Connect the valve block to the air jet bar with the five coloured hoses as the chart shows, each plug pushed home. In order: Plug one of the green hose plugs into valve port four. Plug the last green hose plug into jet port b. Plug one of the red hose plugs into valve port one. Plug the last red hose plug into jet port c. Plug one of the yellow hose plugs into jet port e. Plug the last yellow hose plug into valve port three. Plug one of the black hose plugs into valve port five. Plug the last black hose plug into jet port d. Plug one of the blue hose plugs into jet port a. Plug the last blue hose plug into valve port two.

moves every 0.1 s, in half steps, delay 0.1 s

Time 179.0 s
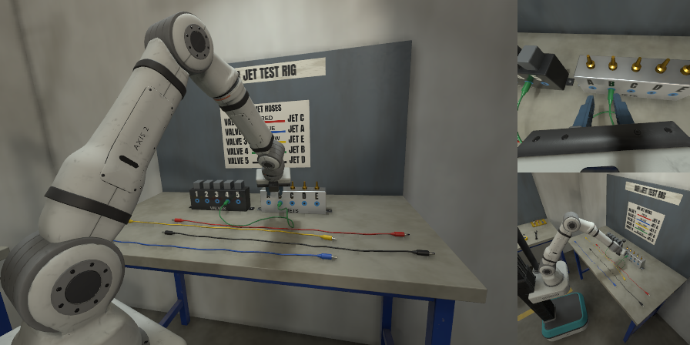C512 R507568473502571571600500497032e464467374

R379478477509446502500
R367490486507446504500
R360496491506446505500
R360498496505448504500
R360500503503450503500
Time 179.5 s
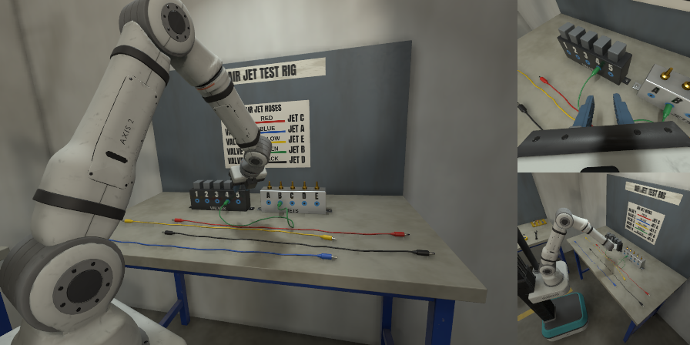C512 R475562467466565568590500544032e457462369

R361506507502448501500
R366512511502448501500
R372522516499448502500
R378534519500448500500
R393544523498452499500
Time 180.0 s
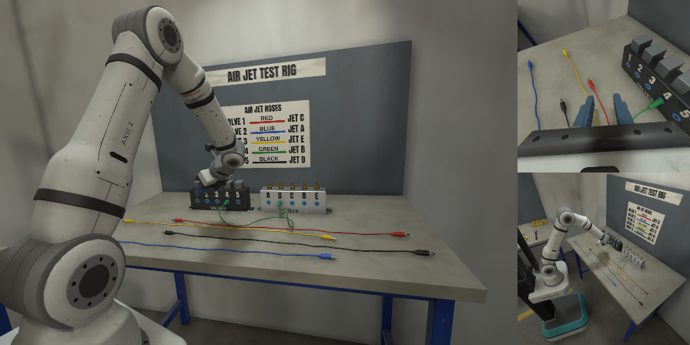C512 R440565469439564546560500580032e450465378

R412546528498460499500
R438542524498472499500
R465534518500482500500
R484520510501490498500
hold
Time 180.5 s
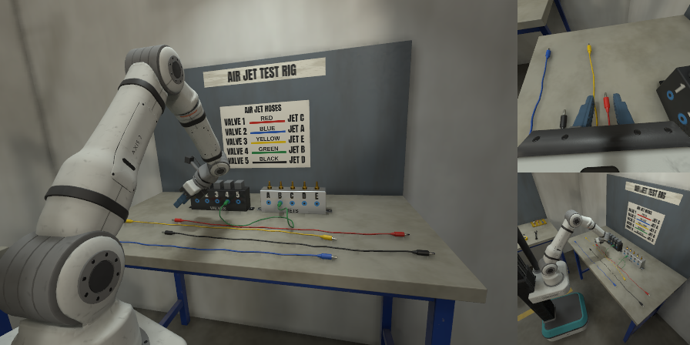C512 R419576475428565524532500595032e445475394

R500500500500500500500
hold
R502500501500500500497
R499506502
R495514503
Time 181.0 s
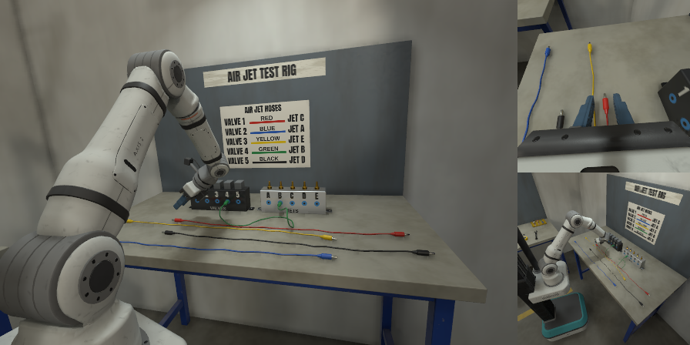C512 R419577476428566523530500595031e445476395

R491528505
R486544507500498500500
R488548505
R492544504
R496532502
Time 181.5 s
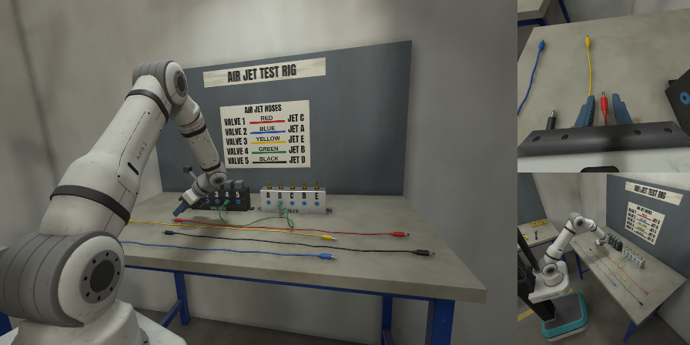C512 R416586477428566522529500596029e445481400

R499520502
R499512502
R499506502
R500502500500498500500
R500500500
